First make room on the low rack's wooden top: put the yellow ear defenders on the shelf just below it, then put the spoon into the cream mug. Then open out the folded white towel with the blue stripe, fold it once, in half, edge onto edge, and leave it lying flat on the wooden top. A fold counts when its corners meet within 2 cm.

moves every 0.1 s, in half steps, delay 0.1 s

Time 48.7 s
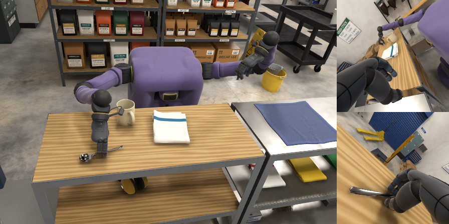C536 R449681429493599492510493401017t516524606i526557606m507557606e411669514 L603640531500600500584500554032t517484606i526436607m507436607e642651586

R506498509502472500500t500501500i500499500
R506500509502468500500
R506498509502468498500m500499500
R506500509504470499500
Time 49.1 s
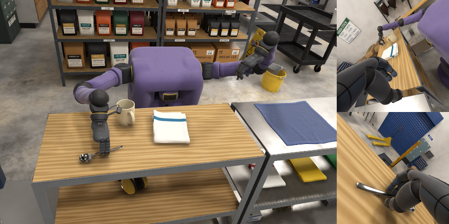C536 R450681430495600492526494404016t516524606i526556606m507556606e410669514 L603640531500600500584500554032t517484606i526436607m507436607e642651586

R506500509502470500500
R508500510502468500500
R506498509502470500500t501500500
R505498507502482500500
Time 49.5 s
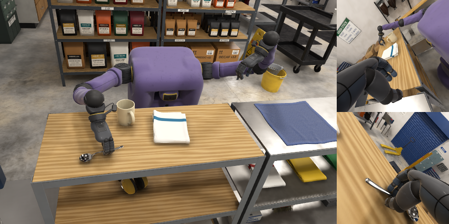C536 R452682432497600493549496413015t516525606i526556606m507556606e411670514 L603640531500600500584500554032t517484606i526436607m507436607e642651586

hold
hold
R500498502t501506500i500495500m500495500
Rt500506500
